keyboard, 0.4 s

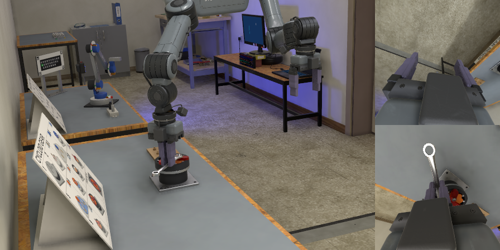R -93 535 1432, 0 100 0, -91 0 43, 13. L 376 408 1705, 0 100 0, -84 0 -54, 94. Base. Camera 1488, -2 28 96, 100 7 0

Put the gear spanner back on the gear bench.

R> a4 r11 s1 k1 q13 j10 x13
